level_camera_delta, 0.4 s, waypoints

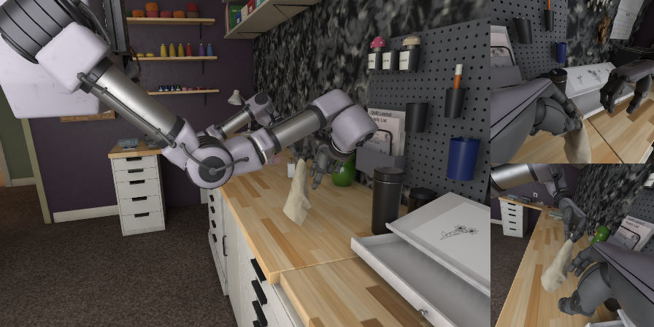R 184 258 776, -29 93 22, 22 -16 96, 50, tips 15 15 125, 23 79 125, 5 80 126, -11 40 66, -27 38 60. L 168 236 915, -1 76 -65, -100 0 1, 0, tips 14 -40 126, 21 -51 126, 5 -49 125, -12 -41 59, -27 -39 54. Base. Camera 495, -1 26 97, 100 4 0

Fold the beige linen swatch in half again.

R501510477508520525501t500500500i500500500m500500500r500500500l500500500 L506492510516501500500t502490497i499507497m500503498r500500500l500500500 B500500500
